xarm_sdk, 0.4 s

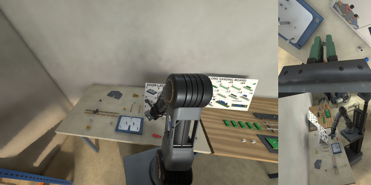R 403 -39 968, 36 18 -92, 46 -89 0, 11. Base. Camera 20 145 1615, 71 -19 -68, -26 -97 0
arm.set_servo_cartesian([403.4, -39.2, 967.9, 179.8, -23.6, 27.7])
arm.set_gripper_position(96)
base.move(0.0, 0.0, 0.0)

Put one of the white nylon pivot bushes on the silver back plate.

arm.set_servo_cartesian([418.9, 59.5, 965.3, 180.2, -24.0, 26.4])
arm.set_gripper_position(3)
